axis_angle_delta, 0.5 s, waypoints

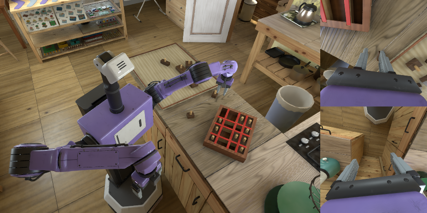R 392 -160 336, 0 0 -100, 0 100 0, 94. L 301 662 122, 1 0 -100, -99 -14 0, 34. Base. Camera 600 -337 1067, -42 50 -75, 77 64 0

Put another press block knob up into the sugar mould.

right position: 0.0 0.0 0.0
left position: -6.1 5.3 -3.6; rotation: 0.33 0.47 -0.82 1.1
base: 0.0 0.0 0.0
